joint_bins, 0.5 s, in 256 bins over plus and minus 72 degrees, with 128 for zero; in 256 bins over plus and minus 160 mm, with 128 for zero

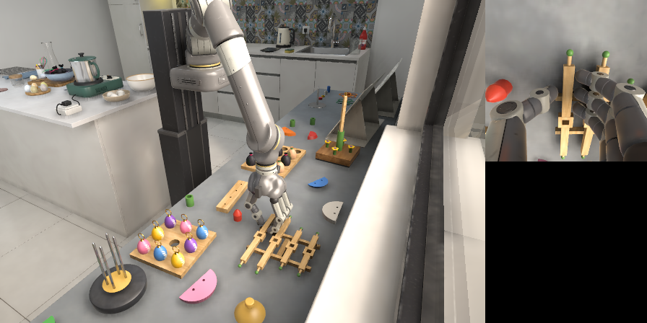R joints 50 65 16 91 -41 29 -23, 518 -362 831, 4 -3 -100, 100 3 4, 24, tips 0 -25 176, 30 22 178, 0 23 178, -30 23 178. Torso joints 922. Base. Camera 840 -1044 1451, -45 76 -48, 87 49 -3

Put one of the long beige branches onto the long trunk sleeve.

128 129 128 127 128 128 128 31 128 132 128 128 125 128 128 123 129 128 125 128 128 128 128 128
